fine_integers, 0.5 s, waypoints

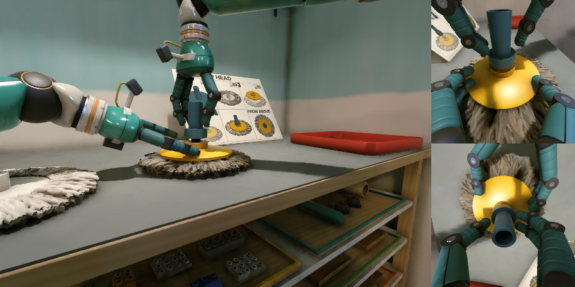R 557 -262 99, 0 1 -100, 97 24 1, 42, tips 0 -30 145, 12 29 146, -12 28 147. L 557 -224 47, 0 -93 -36, -100 4 -9, 100, tips 0 60 145, 12 -57 147, -12 -58 147. Base. Camera 164 -51 107, 82 -55 -14, -56 -83 0
55665,-26192,9852,-19340,-24749,-121,4203,0,-3043,14500,1152,2909,14649,-1151,2830,14671,55717,-22398,4674,14120,-15547,10682,9998,0,5956,14538,1151,-5722,14695,-1152,-5781,14653,0,0,0

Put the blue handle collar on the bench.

55904,-26513,9683,-22958,-21467,-126,4216,0,-3016,14501,1152,2885,14649,-1151,2876,14665,55876,-22270,3559,14225,-15759,10666,9724,0,5657,14635,1151,-5703,14688,-1151,-5616,14750,-1,2,0
